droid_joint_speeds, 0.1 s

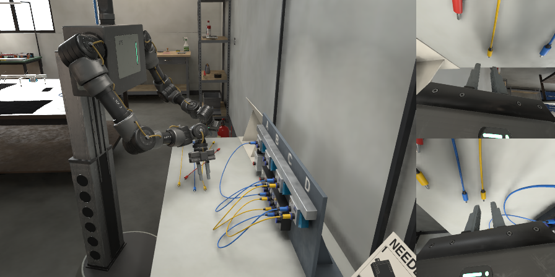R joints 28 0 -69 73 31 -99 91, 477 -61 59, 22 -36 -91, 86 51 0, 24. L joints 6 39 -37 97 10 -95 105, 414 461 69, 11 59 -80, -98 20 1, 24. Torso joints 931. Base. Camera 753 -1265 731, -20 91 -37, 98 21 0

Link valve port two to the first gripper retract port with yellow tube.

[-0.01, -0.12, 0.12, -0.22, 0.10, -0.02, 0.14, 0.79, 0.04, -0.10, 0.04, -0.26, 0.10, 0.01, 0.12, 0.78, 0.000, 0.000, 0.000, 0.00]
